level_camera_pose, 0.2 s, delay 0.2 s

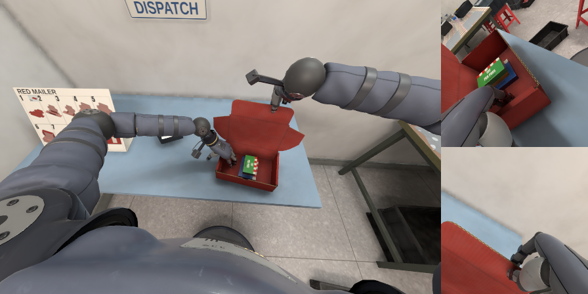R 185 343 407, 3 99 11, 26 -12 96, 0, tips 14 41 124, 20 53 125, 9 53 125, -10 40 62, -21 40 56. L -1 613 344, -12 99 5, -96 -13 26, 96, tips 15 13 123, 21 -104 125, 3 -111 124, -13 -107 121, -28 -104 102. Base. Camera 1437, 0 82 58, 100 0 0
R546586352503599511526488596000t500500500i500500500m500500500r500500500l500500500 L500653336488599505404487526096t500500500i500500500m500500500r500500500l500500500 B500500500

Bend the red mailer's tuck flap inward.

R546586351507596525525474593000t505529486i500485493m496485492r500501495l500501497 L499655336485599504405484526096i500498500m500502501
